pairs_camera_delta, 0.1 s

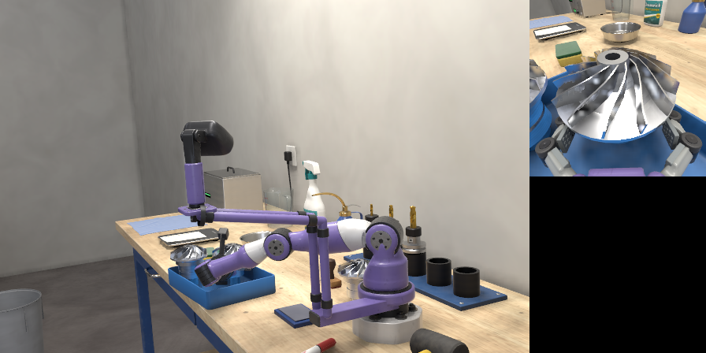R -91 251 1681, 18 11 98, 98 -4 -18, 82. Camera 525, -7 -99 -14

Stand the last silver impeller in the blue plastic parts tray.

position x=-1 y=+0 z=-2 rotation rx=-0.6 ry=+0.0 rz=+0.1 grip=+1
